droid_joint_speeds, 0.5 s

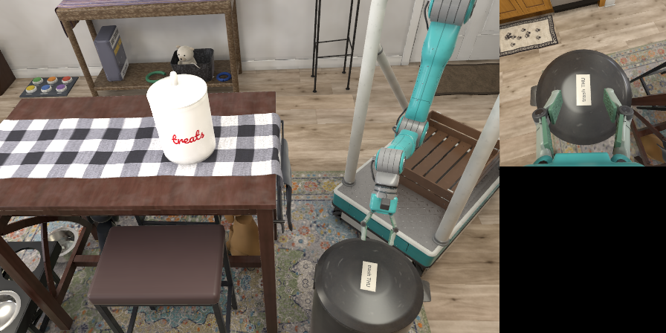R joints -17 11 108 10 -80 167, 896 228 812, 55 34 -76, 53 -85 1, 66. Camera 1594 527 1815, -45 -56 -70, -74 67 -7

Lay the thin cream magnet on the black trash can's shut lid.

done
